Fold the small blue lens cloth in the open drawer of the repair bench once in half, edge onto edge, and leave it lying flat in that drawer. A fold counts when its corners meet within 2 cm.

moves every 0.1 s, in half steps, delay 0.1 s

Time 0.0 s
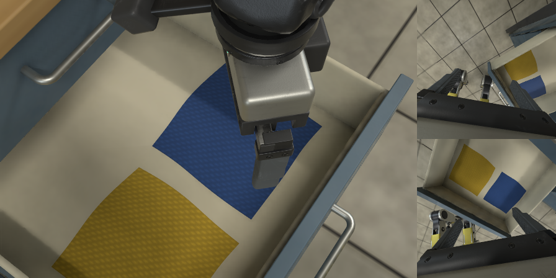C565 R510616308500600500483500599110e544581368 L488612242500600500483500599110e512567175

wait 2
R498504501500502500500
R494508502500506500500e502492501
R492514502499510498500e502490501
R490520503499514498500e505488505
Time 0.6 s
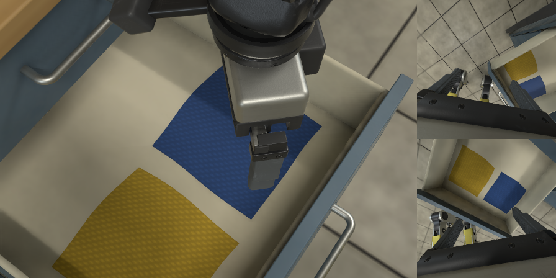C565 R509617308500600500486500599110e544580368 L488612242500600500483500599110e512567175

R487526505499518498500e505482505
R484530510499522498500
R484534517500526500500
R487542522500528500500
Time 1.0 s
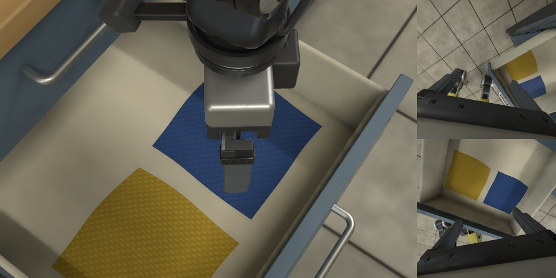C565 R506623310502600499501501600110e545577369 L488613242500600500483500599110e512568175

R486544526500530500500
R488548532500532500500
R489550538500532500500
R494550541501532502500
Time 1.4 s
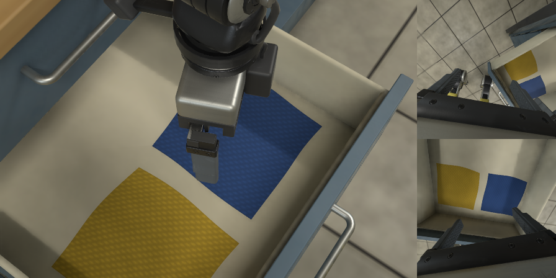C565 R503633316502600499524500597110e550573370 L488612242500600500483500599110e512567175

R499548544502532501500
R503546545502530501500
R505542542501528502500e522488505
R508538539501524502500e527510507
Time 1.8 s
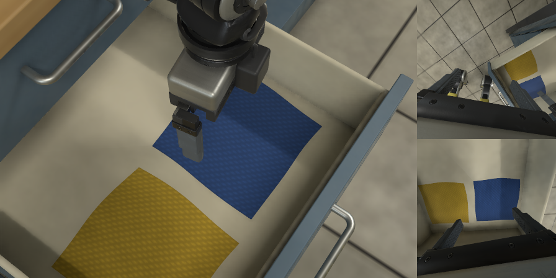C565 R504644326501600500546499589110e554567371 L488612242500600500483500599110e512567175

R507532535501522502500e528520505 Le498500501
R510530530500518500500e522512505
R510522522500512500500
R507514513500508500500
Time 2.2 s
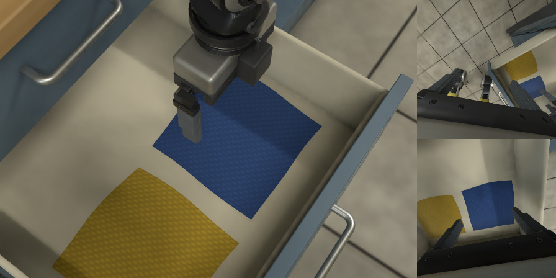C565 R505650333500600500559500581110e559569372 L488612242500600500483500599110e512567175

R503506505
hold
hold
R500502500500500500484
R497508503
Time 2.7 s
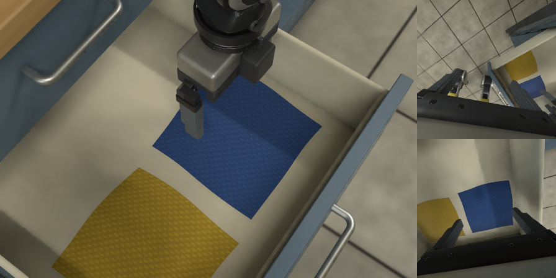C565 R506652334500600500561500579110e560568372 L488612242500600500483500599110e512567175

R492518508
R492534508
R493548506
R495568503
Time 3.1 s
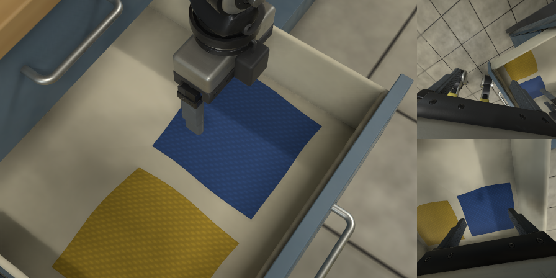C565 R505656335500600500561500579094e558569371 L488612242500600500483500599110e512567175

R497578503
R501560502
R501534502
R500518500
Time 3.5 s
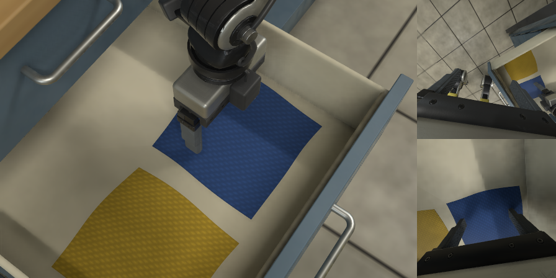C565 R504670336500600499561500579094e552574370 L488612242500600500483500599110e512567175

R500512500
R500510500
R500510500500500500490
R500510500500500500490
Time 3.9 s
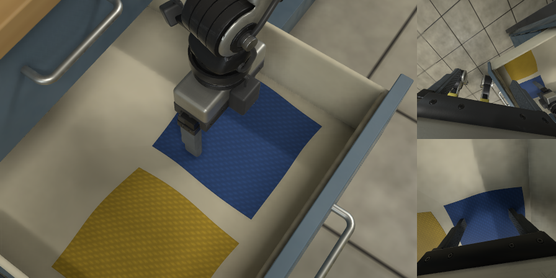C565 R504672336500600500561500579094e551575370 L488612242500600500483500599110e512567175

R502510499500500500495
hold
R502510499500500500490
R502510499499500498490
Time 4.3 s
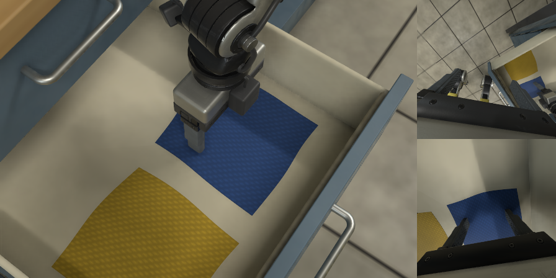C565 R504672336500600500561500579080e551575370 L488612242500600500483500599110e512567175

R502510499499500498493
hold
hold
hold
R502508501500500500490
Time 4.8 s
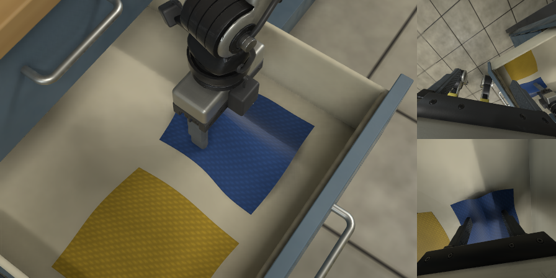C565 R503672336500600500561500579065e551575370 L488612242500600500483500599110e512567175

R501506502500500500490
R501506502500500500490
R499506504500500500490
R499506502500500500490
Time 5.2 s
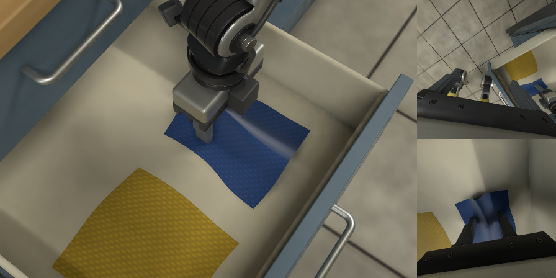C565 R503672336500600500561500579045e551575370 L488612242500600500483500599110e512567175

R497506503500500500490
R497504503500500500490
R497504503500500500490
R497502503500500500490
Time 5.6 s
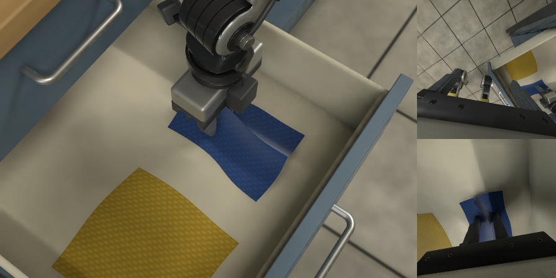C565 R503672336500600500561500579026e551575370 L488612242500600500483500599110e512567175

R497500503500500500490
R499496502500500500492
R499490502500500500492
R500478500500500500494
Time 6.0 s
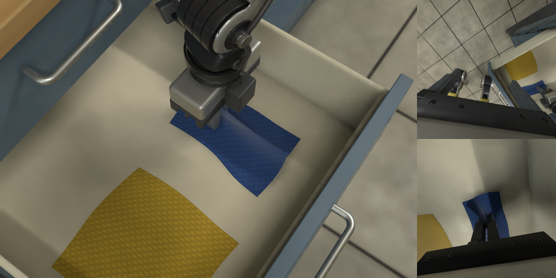C565 R503672337500600500561500579006e551575370 L488612242500600500483500599110e512567175

R501468498
R504462499
R506462500
R512464507503500497500
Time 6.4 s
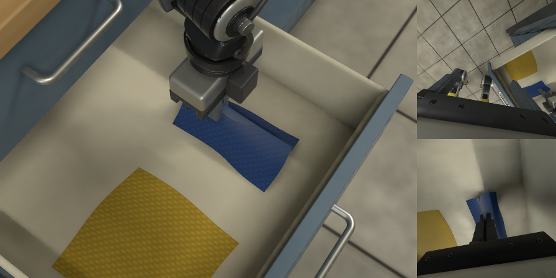C565 R503666337500600500561500579002e554573371 L488612242500600500483500599110e512567175

R516472514509500494500
R519482518510500491500
R517490518512500491500
R511496512
